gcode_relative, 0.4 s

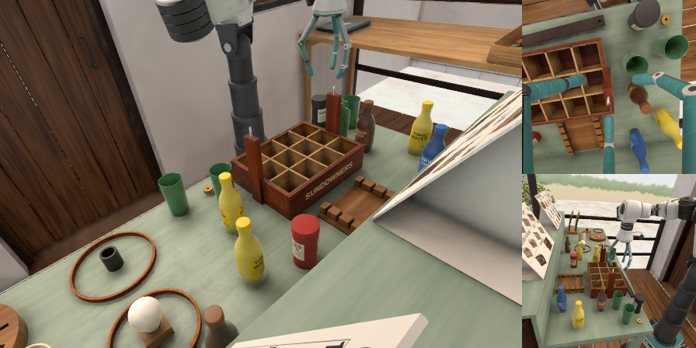R 439 -222 259, 0 0 -100, 87 50 0, 76, tips 0 -44 199, 38 22 199, -38 22 199. Base. Camera 718 -1056 566, -43 67 -60, 87 48 -9

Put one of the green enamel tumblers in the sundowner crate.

G91 G1 X21.2 Y53.9 Z-44.1 A0.0 B0.0 C0.0 S76.2
